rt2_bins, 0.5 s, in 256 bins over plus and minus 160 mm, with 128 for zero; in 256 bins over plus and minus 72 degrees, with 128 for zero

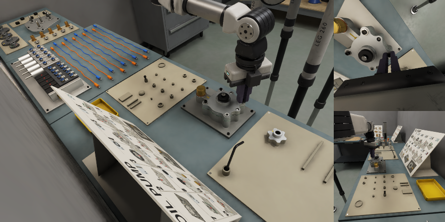R 526 193 65, 0 0 -100, -95 31 0, 9. Base. Camera 923 521 527, -28 -65 -71, -85 51 -13

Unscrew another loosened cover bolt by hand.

0 128 128 128 128 128 128 200 128 128 128
